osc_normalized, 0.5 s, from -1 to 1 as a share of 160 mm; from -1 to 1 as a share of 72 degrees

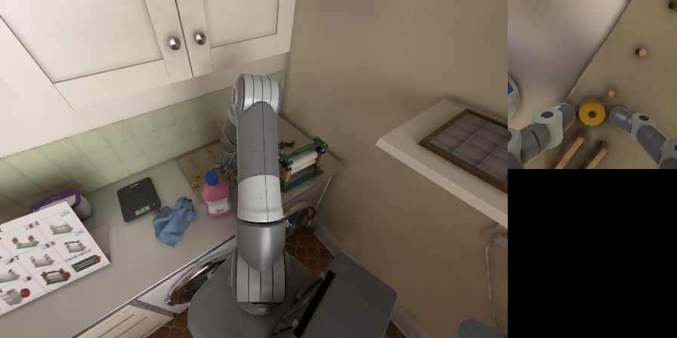R 512 -326 33, 2 1 -100, 96 28 3, 35, tips 0 -30 176, 30 125 157, 0 28 178, -30 123 158. Base. Head -49 49. Camera -9 98 861, 43 -49 -76, -75 -66 0

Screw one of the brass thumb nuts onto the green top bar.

[-0.006, 0.017, -0.003, 0.000, 0.000, 0.000, 0.52, 0.000, 0.000, 0.000, 0.000, 0.000, 0.000, 0.000, 0.000, 0.000, 0.000, 0.000, 0.000, 0.000, 0.000, 0.000, 0.000, 0.000]
